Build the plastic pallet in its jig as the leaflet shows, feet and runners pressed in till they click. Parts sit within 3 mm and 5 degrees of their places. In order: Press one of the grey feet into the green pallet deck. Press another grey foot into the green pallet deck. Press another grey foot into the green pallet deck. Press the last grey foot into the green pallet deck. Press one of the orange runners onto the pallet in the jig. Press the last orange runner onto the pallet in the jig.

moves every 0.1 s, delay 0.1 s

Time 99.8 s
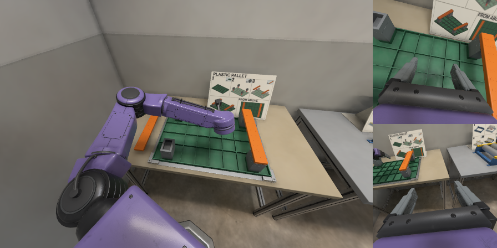C545 R631592214517539591599494484094e576507196 L535620368511570571599500485084e450566338 E534546

L427501513e425510485
L427501513498499501500
L427501513
L426501513498500501500
L427501512498500500500
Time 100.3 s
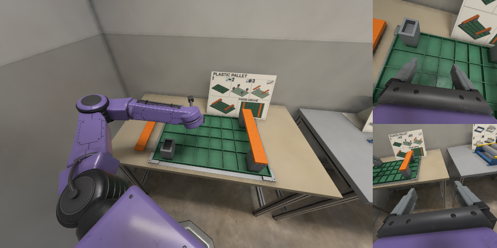C545 R631592214517539591599494484094e576507196 L505620373510572569599500486084e419570332 E534546

L427501512498499500500
L428501512498499500500
L428501513498499501500
L429503513
L429506513498500501500
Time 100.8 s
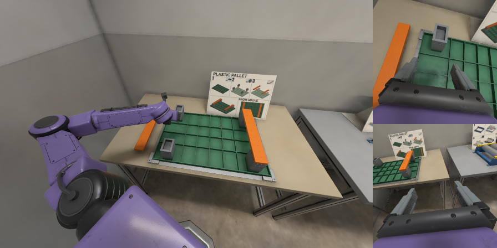C545 R631592214517539591599494484094e576507196 L475620379510574567599500486084e393576313 E534546

L430513512e471512447
L433521512498500500500e478510452
L439532510
L448538509499499500500
L459537507
